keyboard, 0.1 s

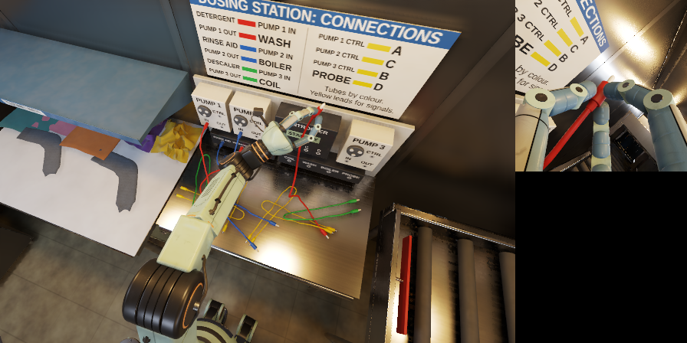R 135 485 435, 82 -36 44, 31 -36 -88, 12, tips 0 -14 146, 10 5 145, -14 8 146. Base. Camera 1909, -2 88 48, 100 2 0

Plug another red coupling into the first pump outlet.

> x12 thumb 0 -1 0
